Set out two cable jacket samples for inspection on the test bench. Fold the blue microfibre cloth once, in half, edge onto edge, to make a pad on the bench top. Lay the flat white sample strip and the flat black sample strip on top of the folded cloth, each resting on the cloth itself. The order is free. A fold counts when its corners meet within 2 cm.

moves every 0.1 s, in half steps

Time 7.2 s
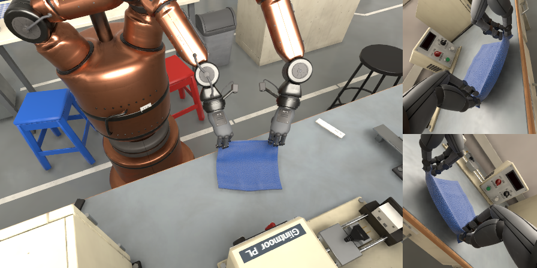C550 R513650364501600497533496406002t511529605i514543606m504542606r489538602e454559427 L549651365499600497536504593000t512469605i518456606m503458606r489462602e529556437

R495494444 L498494444
R492502438 L495502439
R494514440 L495514441
R495526447500502500500 L496524446
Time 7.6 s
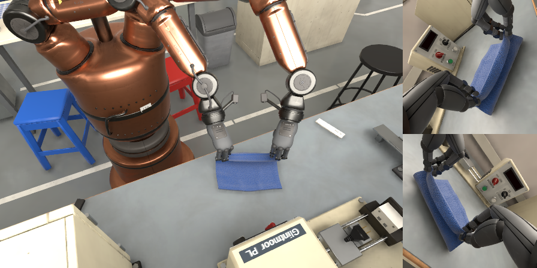C550 R512651351501600497533496406002t511529605i514543606m504542606r489538602e453561417 L548652352499600497536503593000t512469605i518456606m503458606r489462602e526562427

R495530457 L498528457500502500500
R496528467 L499528467
R498526479 L500524479
R498522486 L500520487
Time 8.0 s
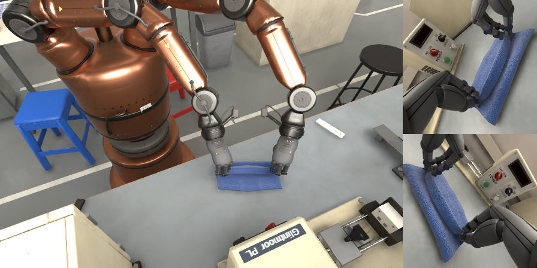C550 R511657344501600497532497405002t511529605i514543606m504542606r489538602e453568410 L547658344498600497537503593000t512469605i518456606m503458606r489462602e524571420

R499512493 L500512494
R499504498
hold
hold
Rt503519493m499494497r500501501 L500500500t502481492i499511495m501505497r500499501
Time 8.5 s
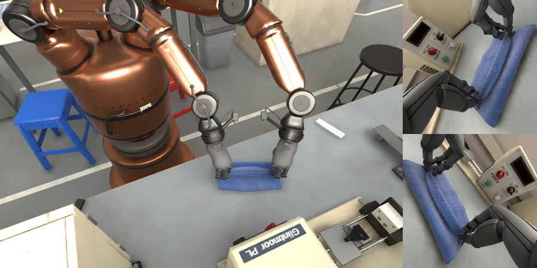C550 R511659343501600497532496405002t511529605i514543606m504542606r489538602e453570409 L547660344499600497537503593000t512469605i518456606m503458606r489462602e524572419

Rt502509497i503498499m499504499r499508502 Lt501492497i499501499m500496499r499491502
Rt502492499i503514501m499516500r499523502 Lt500510499i499486501m500484500r499478502
Rt502483500i502522500m500520500r499526501 Lt500520500i500479500m500480500r500475500
Rt501480500i501521499m500521499r500521499 Lt500523500i499481499m501479500r500482499
